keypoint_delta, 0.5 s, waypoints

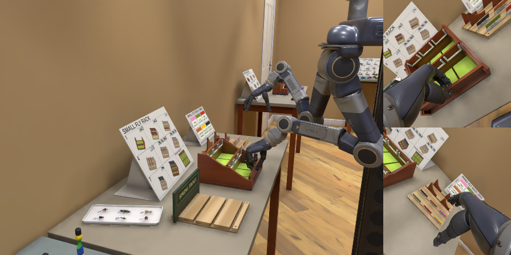R 341 358 1659, 0 100 0, -99 0 12, 96, tips 15 -12 123, 21 106 124, 4 106 125, -13 107 122, -28 104 102. L 262 522 1283, -4 100 2, 90 5 -42, 3, tips 14 -37 124, 23 -55 125, 5 -54 125, -10 -43 56, -22 -41 51. Base. Camera 576, 0 26 96, 100 0 0

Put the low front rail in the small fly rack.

R500500500t500500500 L498511502510499494502500498t500502500i500498500m500498500r500500500l500500500 B500500500
